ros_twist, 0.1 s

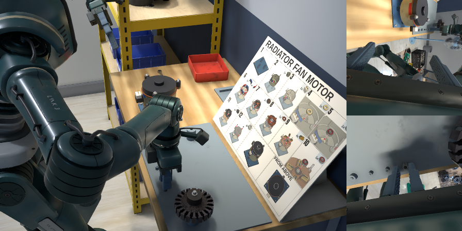R 320 -308 39, 0 0 -100, -2 -100 0, 18. L 289 247 178, 19 -79 -59, -24 -62 75, 110. Base. Camera 139 -965 711, 24 78 -57, 96 -29 1

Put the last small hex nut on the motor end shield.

right_twist: {linear: {x: -0.004, y: -0.003, z: -0.011}, angular: {x: 0.00, y: 0.00, z: 0.00}}
right_gripper: {position: 0.018}
left_twist: {linear: {x: 0.000, y: 0.000, z: 0.000}, angular: {x: 0.00, y: 0.00, z: 0.00}}
left_gripper: {position: 0.110}
cmd_vel: {linear: {x: 0.000, y: 0.000}, angular: {z: 0.00}}
